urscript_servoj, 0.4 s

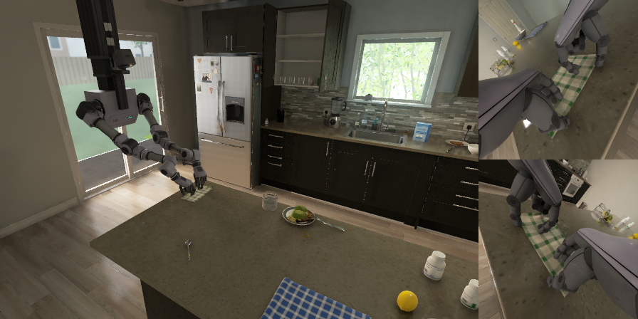R joints 41 -15 40 8 -48 -27, 667 -45 15, -1 6 -100, 85 52 2, 37, tips 15 21 124, 23 72 125, 5 73 125, -11 40 66, -27 37 60. L joints 40 -13 43 10 -50 -29, 667 69 15, 0 -6 -100, -86 51 -3, 37, tips 15 -21 125, 23 -72 125, 5 -72 125, -11 -40 66, -27 -38 60. Torso joints 615. Base. Camera 1689 -1182 852, -45 81 -37, 87 49 0
servoj([0.7240, -0.2654, 0.6907, 0.1412, -0.8338, -0.4738]) # right
rq_move(158) # right
set_thumb([0.015, 0.021, 0.124]) # right
set_index([0.023, 0.072, 0.125]) # right
set_middle([0.005, 0.073, 0.125]) # right
set_ring([-0.011, 0.040, 0.066]) # right
set_little([-0.027, 0.037, 0.060]) # right
servoj([0.6964, -0.2320, 0.7544, 0.1702, -0.8656, -0.4985]) # left
rq_move(157) # left
set_thumb([0.015, -0.021, 0.125]) # left
set_index([0.023, -0.072, 0.125]) # left
set_middle([0.005, -0.072, 0.125]) # left
set_ring([-0.011, -0.040, 0.066]) # left
set_little([-0.027, -0.038, 0.060]) # left
set_torso([0.615])
set_base([0.000, 0.000, 0.0000])

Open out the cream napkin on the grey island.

servoj([0.7253, -0.2650, 0.6837, 0.1427, -0.8285, -0.4750]) # right
rq_move(170) # right
set_thumb([0.015, 0.024, 0.124]) # right
set_index([0.023, 0.069, 0.125]) # right
set_middle([0.005, 0.070, 0.125]) # right
set_ring([-0.011, 0.040, 0.065]) # right
servoj([0.6993, -0.2292, 0.7473, 0.1774, -0.8698, -0.4980]) # left
rq_move(172) # left
set_thumb([0.014, -0.025, 0.125]) # left
set_index([0.023, -0.069, 0.125]) # left
set_middle([0.005, -0.069, 0.125]) # left
set_ring([-0.012, -0.040, 0.065]) # left
set_base([0.000, 0.000, -0.0002])
